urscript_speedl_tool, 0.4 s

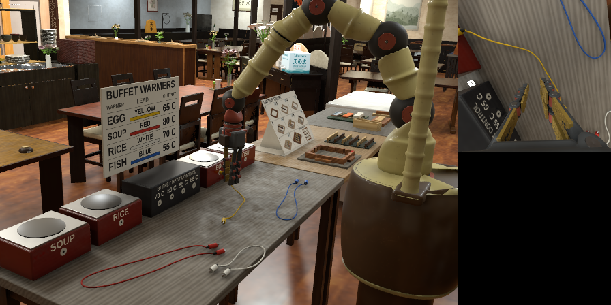R 26 568 1610, 0 100 0, 67 0 -74, 27. Base. Camera 674, 1 28 96, 100 -4 0

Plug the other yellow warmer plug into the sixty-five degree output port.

speedl(in_tool([-0.103, 0.079, 0.008, 0.02, -0.01, -0.68]), a=5)
rq_move(203)
set_base([0.000, 0.000, 0.000])
